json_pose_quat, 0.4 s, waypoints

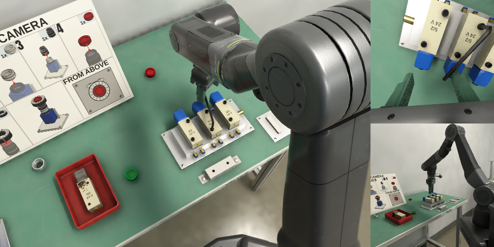R 490 293 921, -1 2 -100, -93 38 2, 59. Base. Camera 25 232 1594, 46 12 -88, 25 -97 -1
{"arm": {"position": [0.490, 0.293, 0.921], "rotation": [0.001, -0.557, 0.830, 0.012], "gripper": 0.059}, "base": [0.000, 0.000, 0.000]}

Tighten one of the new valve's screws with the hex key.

{"arm": {"position": [0.496, 0.282, 0.921], "rotation": [0.003, -0.557, 0.831, -0.002], "gripper": 0.054}}
